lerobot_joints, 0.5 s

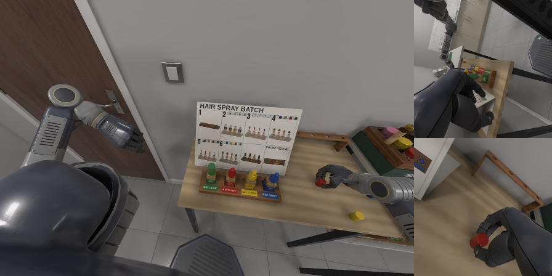R joints 72 65 -90 91 60 -54 9, 531 -323 29, 0 0 -100, 98 20 0, 19, tips 15 31 124, 24 66 125, 6 64 125, -10 40 61, -21 39 55. L joints 101 67 -62 95 119 -114 -110, 302 390 187, 40 -20 -90, 33 94 -6, 19, tips 15 -24 124, 15 -71 126, 7 -44 74, -10 -41 66, -22 -39 60. Torso joints 592. Base. Camera 105 31 592, 62 26 -74, 39 -92 0
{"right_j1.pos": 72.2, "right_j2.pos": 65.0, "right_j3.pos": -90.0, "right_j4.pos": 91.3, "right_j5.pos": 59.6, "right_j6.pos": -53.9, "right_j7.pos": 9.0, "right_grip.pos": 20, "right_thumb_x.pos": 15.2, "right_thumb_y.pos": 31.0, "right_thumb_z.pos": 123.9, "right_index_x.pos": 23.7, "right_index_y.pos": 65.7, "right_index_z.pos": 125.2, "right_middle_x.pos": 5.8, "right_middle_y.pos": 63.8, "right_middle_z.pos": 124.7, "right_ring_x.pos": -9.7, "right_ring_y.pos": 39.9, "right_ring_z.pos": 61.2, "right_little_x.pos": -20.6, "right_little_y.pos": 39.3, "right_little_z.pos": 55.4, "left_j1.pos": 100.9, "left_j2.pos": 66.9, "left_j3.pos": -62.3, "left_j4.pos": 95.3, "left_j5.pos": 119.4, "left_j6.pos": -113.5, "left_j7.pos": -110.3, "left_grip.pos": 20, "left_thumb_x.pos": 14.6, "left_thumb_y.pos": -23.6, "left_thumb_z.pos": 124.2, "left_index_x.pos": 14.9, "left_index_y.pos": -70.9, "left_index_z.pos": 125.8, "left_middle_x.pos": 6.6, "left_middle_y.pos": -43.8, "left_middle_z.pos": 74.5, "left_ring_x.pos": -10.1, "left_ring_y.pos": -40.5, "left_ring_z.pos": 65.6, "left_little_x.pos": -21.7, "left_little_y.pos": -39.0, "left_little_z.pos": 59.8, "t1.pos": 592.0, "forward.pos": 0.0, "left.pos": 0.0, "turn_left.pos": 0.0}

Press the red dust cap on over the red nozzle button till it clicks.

{"right_j1.pos": 69.8, "right_j2.pos": 71.8, "right_j3.pos": -84.8, "right_j4.pos": 101.5, "right_j5.pos": 62.5, "right_j6.pos": -62.9, "right_j7.pos": 17.4, "right_grip.pos": 4, "right_thumb_x.pos": 16.2, "right_thumb_y.pos": 44.3, "right_thumb_z.pos": 120.1, "right_index_x.pos": 22.1, "right_index_y.pos": 57.0, "right_index_z.pos": 123.1, "right_middle_x.pos": 5.8, "right_middle_y.pos": 57.3, "right_middle_z.pos": 122.7, "right_ring_x.pos": -9.7, "right_ring_y.pos": 40.3, "right_ring_z.pos": 57.8, "right_little_x.pos": -20.7, "right_little_y.pos": 39.3, "right_little_z.pos": 52.5, "left_j1.pos": 100.9, "left_j2.pos": 66.9, "left_j3.pos": -62.3, "left_j4.pos": 95.3, "left_j5.pos": 119.4, "left_j6.pos": -113.5, "left_j7.pos": -110.4, "left_grip.pos": 20, "left_thumb_x.pos": 14.7, "left_thumb_y.pos": -23.5, "left_thumb_z.pos": 124.2, "left_index_x.pos": 14.8, "left_index_y.pos": -70.6, "left_index_z.pos": 125.8, "left_middle_x.pos": 6.5, "left_middle_y.pos": -43.9, "left_middle_z.pos": 74.7, "left_ring_x.pos": -10.1, "left_ring_y.pos": -40.6, "left_ring_z.pos": 65.0, "left_little_x.pos": -20.9, "left_little_y.pos": -38.9, "left_little_z.pos": 58.9, "t1.pos": 592.2, "forward.pos": 0.2, "left.pos": -0.1, "turn_left.pos": 0.0}
